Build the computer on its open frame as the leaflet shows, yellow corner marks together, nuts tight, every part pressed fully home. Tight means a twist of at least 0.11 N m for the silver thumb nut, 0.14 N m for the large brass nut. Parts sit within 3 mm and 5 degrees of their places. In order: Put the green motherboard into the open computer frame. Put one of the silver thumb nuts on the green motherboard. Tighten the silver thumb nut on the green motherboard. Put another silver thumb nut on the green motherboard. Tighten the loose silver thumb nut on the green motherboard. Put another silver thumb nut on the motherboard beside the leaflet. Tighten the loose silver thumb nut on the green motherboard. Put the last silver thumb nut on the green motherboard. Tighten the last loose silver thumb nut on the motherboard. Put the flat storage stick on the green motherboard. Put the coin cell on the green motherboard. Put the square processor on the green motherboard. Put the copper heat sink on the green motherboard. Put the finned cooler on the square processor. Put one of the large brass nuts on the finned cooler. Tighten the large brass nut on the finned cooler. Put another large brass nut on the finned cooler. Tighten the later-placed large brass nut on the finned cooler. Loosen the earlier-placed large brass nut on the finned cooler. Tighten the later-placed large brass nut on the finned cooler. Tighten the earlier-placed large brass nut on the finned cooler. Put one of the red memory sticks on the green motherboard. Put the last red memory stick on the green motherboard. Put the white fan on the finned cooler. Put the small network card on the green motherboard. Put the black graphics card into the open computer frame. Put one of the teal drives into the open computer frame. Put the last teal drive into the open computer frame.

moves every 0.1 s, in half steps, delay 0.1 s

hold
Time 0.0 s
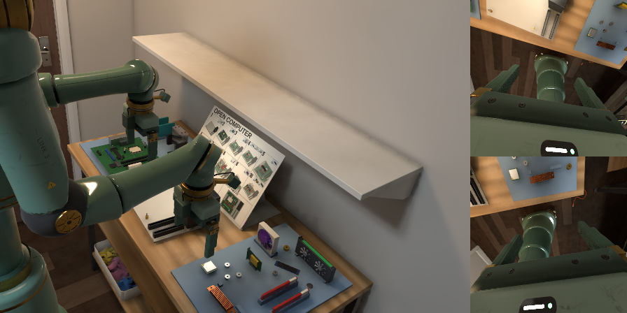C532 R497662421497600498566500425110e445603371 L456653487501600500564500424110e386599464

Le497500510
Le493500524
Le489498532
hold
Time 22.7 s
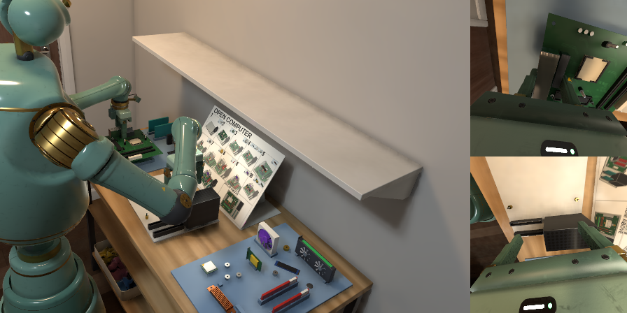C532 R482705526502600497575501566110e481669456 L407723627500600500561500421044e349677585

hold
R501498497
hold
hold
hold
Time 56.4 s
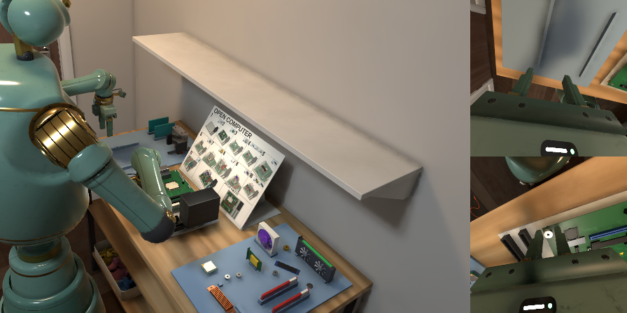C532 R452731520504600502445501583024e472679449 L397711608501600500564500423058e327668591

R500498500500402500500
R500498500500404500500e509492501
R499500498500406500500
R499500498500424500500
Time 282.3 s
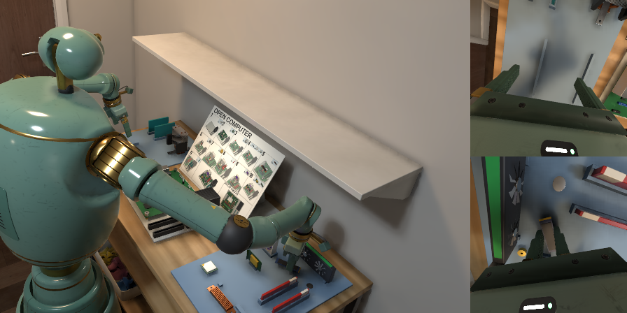C532 R571731475497600502461501408021e519662429 L411713620521597516564499423110e326666602

R482434503501478502500
R480444504500474500500
R478446504500474500500
R477446503501472502500
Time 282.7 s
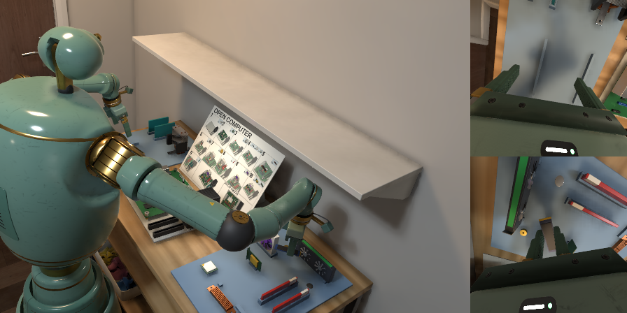C532 R567717475497600501476501403021e518655424 L411713620521597516564499423110e326666602

R474450506501472502500
R462466519500470500500
R448486536498468501500
R443496540499468503500
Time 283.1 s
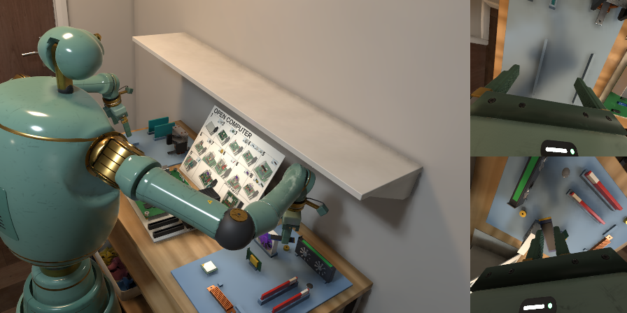C532 R560708478497600500498500400021e518651421 L411713620521596516564499423110e326666602

R443500540501468502500
R442498538500466500500
R442496538500466500500
R442494538501468502500
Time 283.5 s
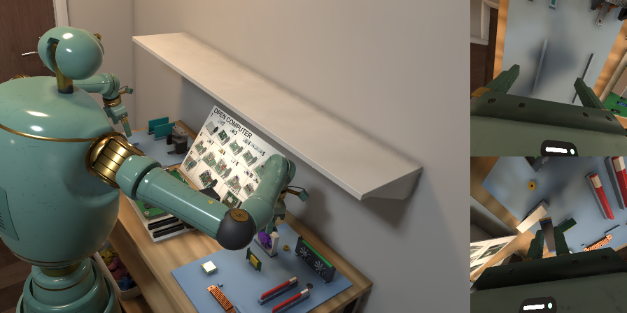C532 R548708487497600499524500403021e518652422 L411713620521597516564499423110e326666602

R442494538501468502500
R442496538500466500500
R442496538500466500500
R442494538501468502500
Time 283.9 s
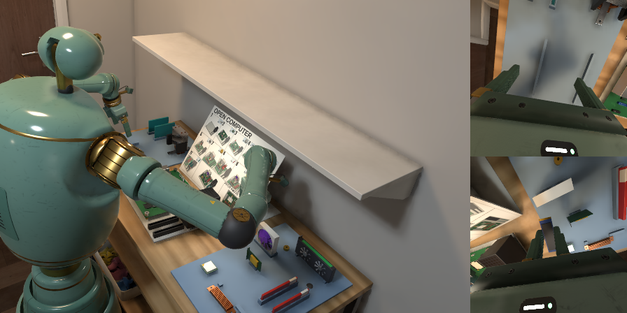C532 R535707496497600498548500412021e519655425 L411713620521597516564499423110e326666602

R443494540501468502500
R443496542500468500500
R443498542500466500500
R443496540501466502500
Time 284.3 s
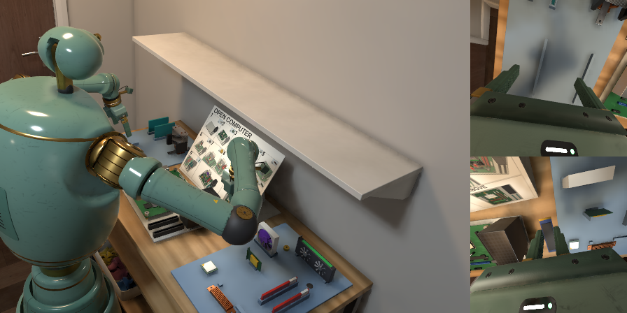C532 R523706505498600498568500427021e521658432 L411713620521597516564499423110e326666602

R442496538501468502500
R443496540500468500500e504522552
R443496540500466500500
R442494538500466500500
